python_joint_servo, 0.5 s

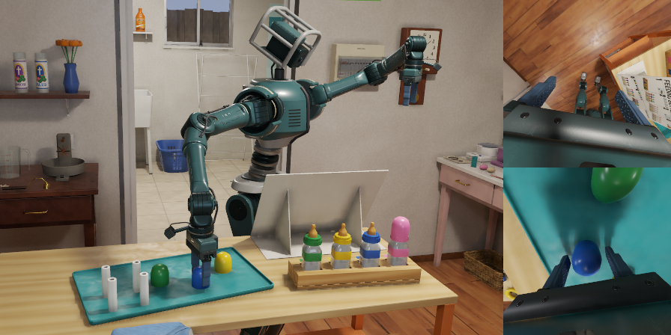R joints 101 99 -140 56 -67 58 75, 172 -745 33, 0 0 -100, -82 57 0, 65. L joints 115 30 -82 74 -74 115 -131, 494 176 458, 0 0 -100, 0 -100 0, 110. Torso joints 491. Base. Camera 915 -1865 689, -46 86 -25, 88 48 3
right.servo_j([1.765, 1.727, -2.442, 0.969, -1.169, 1.008, 1.314])
right.gripper.move(0.065)
left.servo_j([2.003, 0.525, -1.438, 1.289, -1.284, 2.000, -2.287])
left.gripper.move(0.110)
torso.move(0.491)
base.move(0.000, 0.000, 0.000)

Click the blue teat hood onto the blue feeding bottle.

right.servo_j([1.771, 1.706, -2.494, 0.949, -1.117, 0.983, 1.284])
right.gripper.move(0.040)
